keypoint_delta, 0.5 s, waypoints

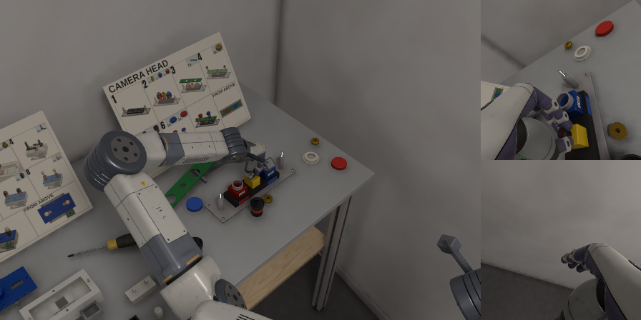R 438 823 397, 0 100 0, 95 0 30, 96, tips 15 -12 123, 21 106 124, 4 106 125, -13 107 122, -28 104 102. L 41 1025 950, -1 100 4, -50 3 -87, 7, tips 15 -33 125, 23 -53 125, 6 -58 126, -10 -43 56, -22 -42 51. Base. Camera 1097, 0 72 70, 100 0 0

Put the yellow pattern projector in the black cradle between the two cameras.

R500499500500501500500501500 L501500499486501482511499524t500510499i501484500m500488499r500501504l500501504 B500500500
